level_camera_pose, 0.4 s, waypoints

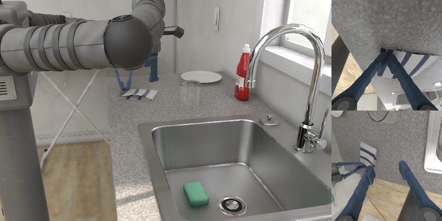R -50 292 1056, -1 87 50, 26 48 -84, 60. L -177 443 1316, 10 92 -38, 99 -12 -2, 4. Camera 1373, 0 39 92, 100 0 0
R487573514499587550526548416060 L456611579510592462599488498004

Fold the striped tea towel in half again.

R487577529490587549553546429055 L456611579510592462599488498007
